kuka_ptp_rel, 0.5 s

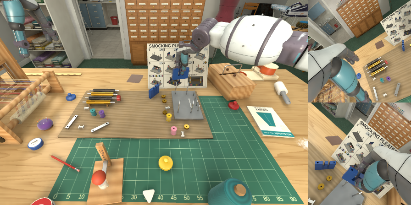R joints 116 39 -95 84 73 -56 37, 895 -151 205, 0 1 -100, 97 25 0, 9, tips 22 45 153, 33 75 154, 9 74 154. L joints 9 122 26 115 98 -57 43, 645 360 435, 0 0 -100, -100 0 0, 119, tips 21 13 152, 30 -130 154, 6 -130 154. Torso joints 489. Base. Head 0 41. Camera 194 0 582, 75 0 -66, 0 -100 0

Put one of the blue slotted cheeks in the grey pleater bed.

R: PTP_REL {A1 -1.32, A2 -0.59, A3 -0.69, A4 -0.94, A5 -6.45, A6 -3.20, A7 12.56}
R: GRIP(0.0)
